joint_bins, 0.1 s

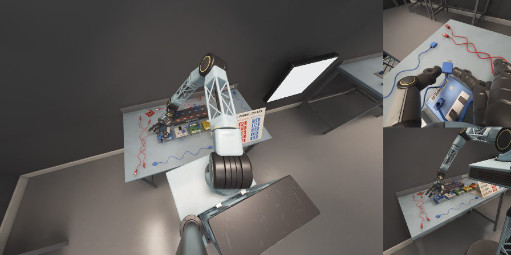R joints 23 75 34 97 7 50 -33, 568 212 952, -49 63 -60, 85 50 -17, 23, tips 0 -25 175, 30 110 169, 0 21 178, -30 110 168. Torso joints 753. Camera 3 176 1890, 49 -21 -85, -39 -92 0

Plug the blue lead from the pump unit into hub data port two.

125 122 125 129 131 131 139 13 128 129 128 128 127 129 128 128 128 128 127 129 128
